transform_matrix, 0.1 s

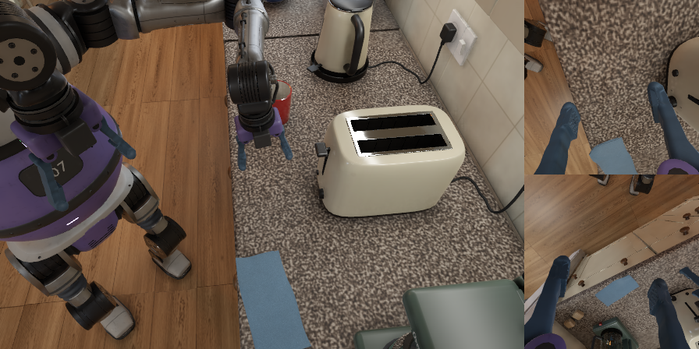R 413 14 308, 0 0 -100, 0 100 0, 100. L 481 314 108, 8 8 -99, 63 77 11, 88. Camera 794 -61 713, -39 45 -81, 77 64 -1
right matrix: -1.000 0.000 0.000 0.413 0.000 1.000 0.001 0.014 0.000 0.001 -1.000 0.308; gripper: 0.100
left matrix: -0.774 0.629 0.076 0.481 0.633 0.770 0.082 0.314 -0.008 0.112 -0.994 0.108; gripper: 0.088

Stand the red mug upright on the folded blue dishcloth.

right matrix: -1.000 0.000 0.000 0.413 0.000 1.000 0.000 0.014 0.000 0.000 -1.000 0.308
left matrix: -0.774 0.632 0.040 0.453 0.633 0.772 0.057 0.354 0.005 0.069 -0.998 0.120; gripper: 0.094
